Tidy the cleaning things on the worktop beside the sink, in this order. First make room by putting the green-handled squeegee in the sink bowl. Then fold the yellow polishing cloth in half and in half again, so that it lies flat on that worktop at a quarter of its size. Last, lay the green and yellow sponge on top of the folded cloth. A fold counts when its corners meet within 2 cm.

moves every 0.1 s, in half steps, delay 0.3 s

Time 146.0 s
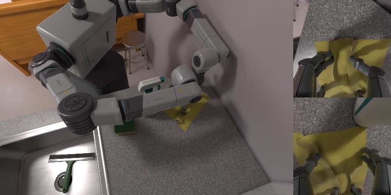C562 R535670329499600501431499573106t500437645i512560647m488559647e450603290 L559670351499600501569501427039t500526645i512470646m488471646e535605442

R497460503t500519502i500487501m500487501 L499470504t500520504i500482503m500482503
R499434512t500529500i500479501m500479501 L500456502t500535502i500466501m500465501
R496422524t500529498i500478500m500478500 L496450501t500537499i500465499m500464499
R496432534t500491498i500502499m500502499 L496460499500498500500t500527497
R498462524t500487499i500504499m500504499 L498476500t500515498
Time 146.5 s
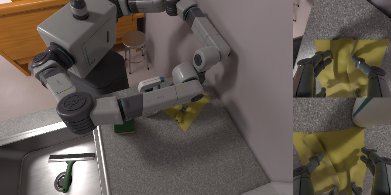C562 R535663329499600501431499573078t500453647i512549648m488548648e449601291 L560665351499600501569501427073t500544649i512454649m488455649e534603442

R500492510t500491499i500501499m500501499 L500494500500498500500t500507499
Rt500507499i500490499m500490499 L500500500
Rt500512500i500489500m500488500
Rt500512500i500490500m500495500 Lt500500499
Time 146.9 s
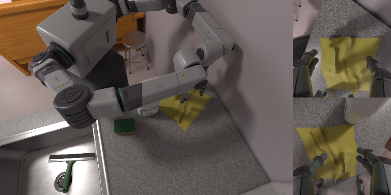C562 R535655334499600501431499573075t500452646i512544647m488544647e450597293 L559660351499600501569501428124t500571646i512430647m488430647e534601441

Rt500505500i500495500m500495500 Lt500499500
Rt500505500i500496500
Rt500507499i500494499m500493499
R499488512t500502500i500499500m500498500 L498490501
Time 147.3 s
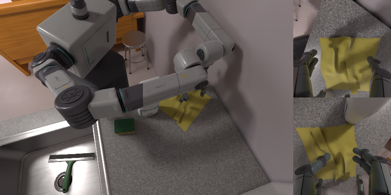C562 R535655334499600501431499573052t500465645i512533647m488534647e450597293 L559660351499600501570501428125t500572645i512430647m488430647e534601441

R497470528t500507499i500495499m500494499 L498476500500496500500
R490450551499500498500t500499500i500502500m500502500 L499472494498488500500
R479436573495500497500 L499484487498476500500
R457442584492500492500t500497501 L500496482496468499500
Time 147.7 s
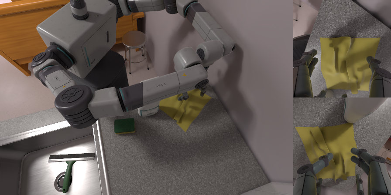C562 R535652336499600501431498573043t500469645i512529646m488529646e451596294 L559659351499600501570501429124t500571646i512430647m488430647e533600441

R435458585487502487500 L501500478496462501500
R414480576481502483500 L503500478496460501500
R401490569479502483500 L502498476496460499500
R392496555483502484500e466458498 L502498476496460499500
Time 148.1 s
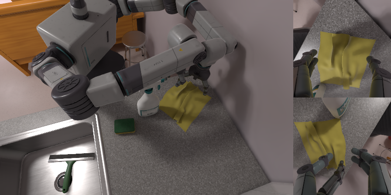C562 R528642351505600495432507573046t500468645i512531646m488531646e450588297 L560657347499600498583500445124t500571646i512430647m488430647e532600438

R389498535488502489500 L501498478494462499500
R383500515492502492500 L502500476494460499500
R385498497 L502498476496460499500
R404498488 L500500475496462501500
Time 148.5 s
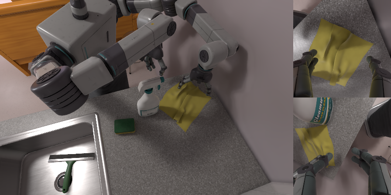C562 R510641362515597484434522572046t500468646i512531646m488531646e445581298 L561657342500600496594499467124t500571646i512430647m488430647e531600435

R427498487 L502500476496462501500
R457498492500500502500 L503498478494462499500
R482498498 L503498478494462499500
L503498478496460499500
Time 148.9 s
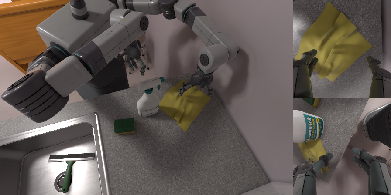C562 R487641361519596481436527572046t500468646i512531646m488531646e432578290 L562658336501600493600499498124t500571646i512430647m488430647e529602430

L501500478496460501500
L501498478496460499500
L501498478494460499500
L501498478494462499500
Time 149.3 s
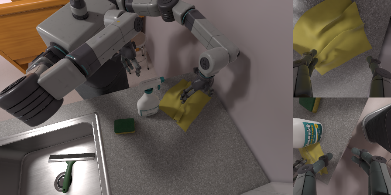C562 R485641360518596481435526572046t500468646i512531646m488531646e431578289 L562658331504599490597499526124t500571646i512430647m488430647e527602426

L501498478496462501500
L501498478496462501500
L501498478496460499500
L503506480496464499500
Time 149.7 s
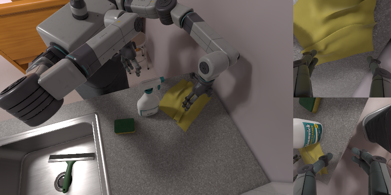C562 R485641360518597481435526572046t500468646i512531646m488531646e431578289 L563658326507599489586500552124t500571646i512430647m488430647e524603421

L500520484496470499500
L498532491496482499500
L498536500498492500500
L499536504
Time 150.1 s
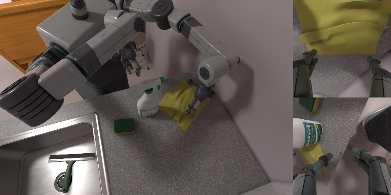C562 R485641360518597481435526572046t500468646i512531646m488531646e431578289 L564659321510599489571501570124t500571646i512430647m488430647e521605416

L499534504
L499522504
hold
L497498503
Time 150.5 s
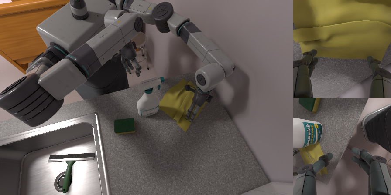C562 R485641360518597481435526572046t500468646i512531646m488531646e431578289 L564668320510599488567502574124t500571646i512430647m488430647e522609415

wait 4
L498496508
hold
L499496506
R499498504
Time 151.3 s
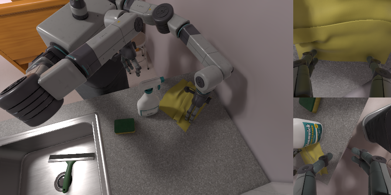C562 R485641360518597481435526572046t500468646i512531646m488531646e431578289 L564669320510599488567502574124t500571646i512430647m488430647e522610415

hold
hold
L499500504
L499502504
L498504501
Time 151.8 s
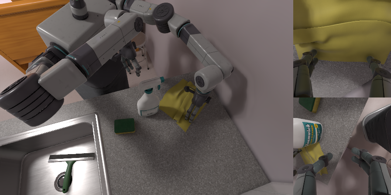C562 R485642360518597481435526572046t500468646i512531646m488531646e431578290 L564669321510599488567502574124t500571646i512430647m488430647e522610415

L498506501
hold
hold
L498504508500502500500t500499500
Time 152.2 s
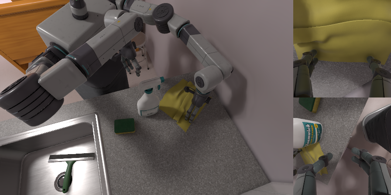C562 R485641360518596481435526572046t500468646i512531646m488531646e431578290 L564670320511599488567502574125t500572645i512430647m488430647e522610415

L493504519500508500500
L489504530500514502500
L486506540500520502500
L483506545500522500500
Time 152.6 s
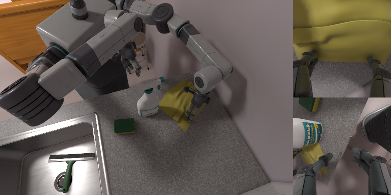C562 R485642360518597481435526572046t500468646i512531646m488531646e431578289 L564670321511599488568501574125t500572645i512429646m488430647e522610415

L480508549500524500500
L480508549500524502500
L477510554501524502500i500503501
L472510557501524502500t500498501
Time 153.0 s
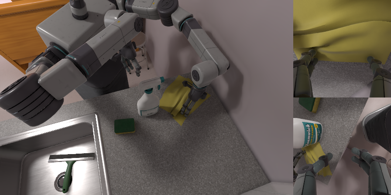C562 R485642360518597481435526572046t500468646i512531646m488531646e431578289 L561670329510599487578501562126t500572645i512427646m488430647e529606428

L469512561501522502500i500504502
L467512562501522502500
L464514563501520502500i500505502
L462514565501518502500t500496502
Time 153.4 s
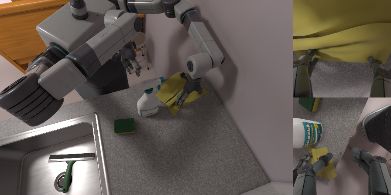C562 R485642360518597481435526572046t500468646i512531646m488531646e431578289 L556670338507599485587501550126t500573645i512428646m488430647e533604437

L462516565502514500500i500506502
L462516565502514500500
L462516565501512502500t500495502i500506502
L464516563501510502500
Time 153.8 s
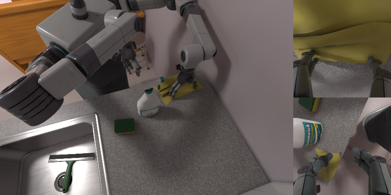C562 R485642361518597481435526572046t500468646i512531646m488531646e431578289 L550670350505599484592501538126t500573645i512428646m488430647e536602451

L466516556504508501500t500494502i500506502
L472516547i500506502
L483516529
Li500507503
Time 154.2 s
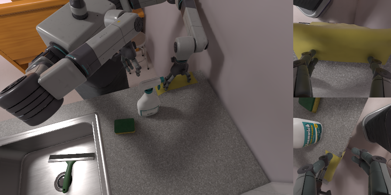C562 R485642361518597481435526572046t500468646i512531646m488531646e431578289 L543670362504598483595501531126t500573645i512428646m488430647e537601463

Lt500494502
hold
L497518505502502500500i500507502
hold
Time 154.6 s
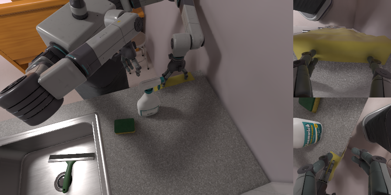C562 R485642361518597481435526572046t500468646i512531646m488531646e431578289 L540670366504599484595501530126t500572645i512429646m488430647e537600468

hold
hold
L497516505
Li500508503
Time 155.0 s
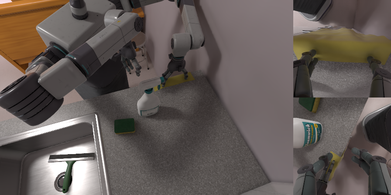C562 R485641361518596481435526572046t500468646i512531646m488531646e431578289 L540670366504599484596501529126t500572645i512429646m488430647e537601468

hold
Lt500493502
hold
L504514491
L511510472502498500500
L519506455t500494501i500508502
L523504446500496502500
L526502444500496502500t500497501
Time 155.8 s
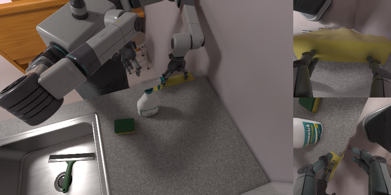C562 R485641361518596481435526572046t500468646i512531646m488531646e431578289 L541670365504599485596501529124t500571646i512429647m488430647e537601466

L524500444500494500500t500499500
L523498446500492500500i500501501
L523498446500490500500t500501500i500500501
L525496448498488500500t500502500i500498500
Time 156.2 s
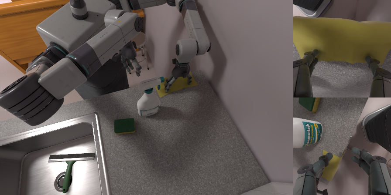C562 R485642360518597481435526572046t500468646i512531646m488531646e431578289 L546670354503599486595502532118t500568646i512435648m488430647e537602455

L526496451498488500500t500503500i500498499
L526498451498486500500i500497499
L525500455499484498500t500502500i500496499
L525502457499482498500i500497499
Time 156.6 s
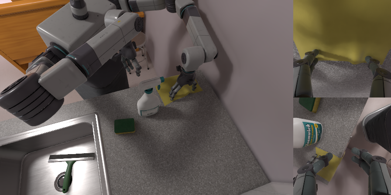C562 R485641360518596481435526572046t500468646i512531646m488531646e431578290 L550669344504599486592502538119t500568646i512434648m488430647e535603446

L524504460499482498500t500501499i500498499
L520506466498484500500
L518506469498486500500
L516504475499488498500
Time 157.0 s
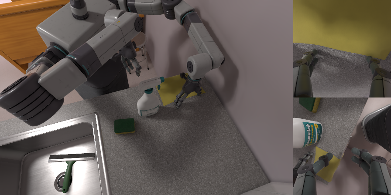C562 R485641360518596481435526572046t500468646i512531646m488531646e431578290 L556670334506599486588501548124t500571646i512431647m488430647e532605435

L516502477499488498500t500498501
L515500481496488499500
L513500480498488500500
L512502482499488498500
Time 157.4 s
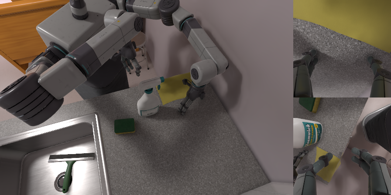C562 R485641361518596481435526572046t500468646i512531646m488531646e431578290 L560670328508599486582501557126t500573645i512428646m488430647e529608426

L510502482499490498500t500497502
L512500484498490500500
L512502484498490500500
L506502491t500497501
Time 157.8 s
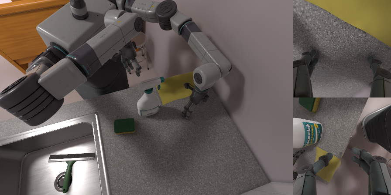C562 R485641360518597481435526572046t500468646i512531646m488531646e431578289 L563670323510599486577501564126t500573645i512429646m488430647e525610420

L500502498498498500500
L500502502t500496501
hold
Lt500496501
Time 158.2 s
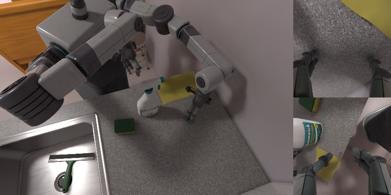C562 R485641360518597481435526572046t500468646i512531646m488531646e431578290 L566670320511598486572501569126t500573646i512429646m488430647e522612415

hold
L494490507t500495501
L489478514
L480470530500508500500t500498500
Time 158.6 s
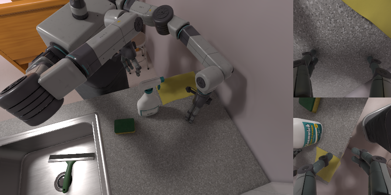C562 R485641360518596481435526572046t500468646i512531646m488531646e431578290 L566670319512598486572501569126t500573645i512429646m488430647e522612414

L469474554504520501500t500502499
L461482571505528503500t500503499
L457490578505532505500
L454494580507534506500
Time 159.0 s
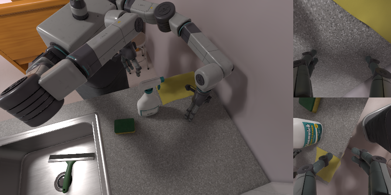C562 R485642360518597481435526572046t500468646i512531646m488531646e431578289 L564667322511598486574501568121t500568646i512429646m488430647e524608419

L455496578507534506500t500501500
L459502568507532504500
L468514556505524503500
L479522536505516503500
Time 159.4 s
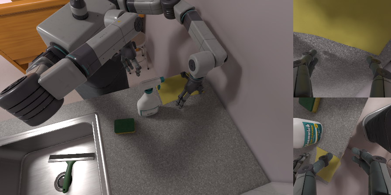C562 R485641361518597481435526572046t500468646i512531646m488531646e431578289 L554665338506599488588500548124t500571645i512429646m488430647e533602440

L490526518
L495518503
L498510501
hold
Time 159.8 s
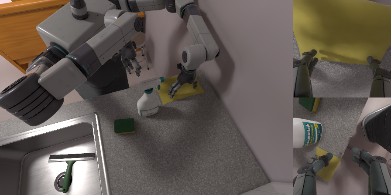C562 R485641361518597481435526572046t500468646i512531646m488531646e431578289 L549668348503600490594501534125t500572645i512429646m488430647e536603447

hold
hold
hold
hold
L500504502t500499501
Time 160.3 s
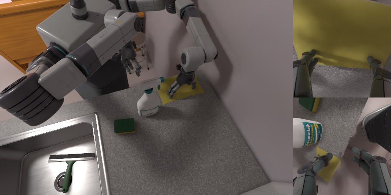C562 R485642360518597481435526572046t500468646i512531646m488531646e431578290 L549670348502600491594501534125t500572645i512429646m488430647e536604447

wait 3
L500504500
L505506489500496500500t500498500
L511504478498492500500i500501501
L515504471498490501500
L515502471498488501500
L516502469498488500500i500503501
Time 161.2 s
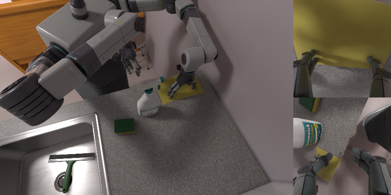C562 R485641361518596481435526572046t500468646i512531646m488531646e431578289 L550670347503600491594500535126t500572645i512428646m488430647e535604444

L515502471498488500500i500503501
L515502471498488500500
L515502473498488500500
L512502474498488500500
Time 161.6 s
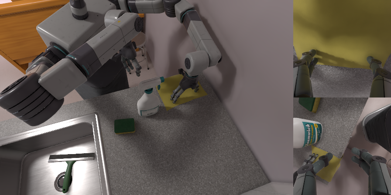C562 R485642360518597481435526572046t500468646i512531646m488531646e431578289 L553670341503600491591501542125t500572645i512428647m488430647e534605439

L512502474498488500500t500499501
L514502477499488498500
L514502477499488498500i500502500
L513502479498488500500t500498501
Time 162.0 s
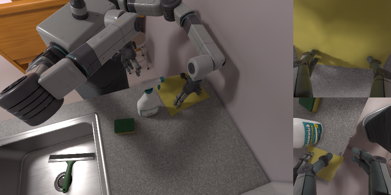C562 R485641360518596481435526572046t500468646i512531646m488531646e431578290 L556670335504599490587501550125t500572645i512429647m488430647e531607431

L511502480498490500500i500502500
L510502482498490500500
L510504482498490500500
L510502482498488500500
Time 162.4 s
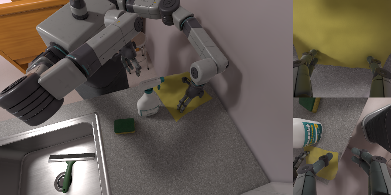C562 R485641360518596481435526572046t500468646i512531646m488531646e431578290 L559670330505599490583501556125t500572646i512430647m488430647e529608427

L510502482498488500500
L510502482498490500500i500500501
L510502484498490500500
L508502485498490500500
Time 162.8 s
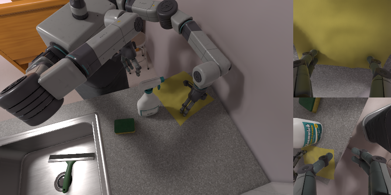C562 R485641360518596481435526572046t500468646i512531646m488531646e431578290 L561670326507599490578501563124t500572646i512431647m488430647e526610420

L508504485498492500500
L504504491498494500500i500501500
hold
Lt500497501
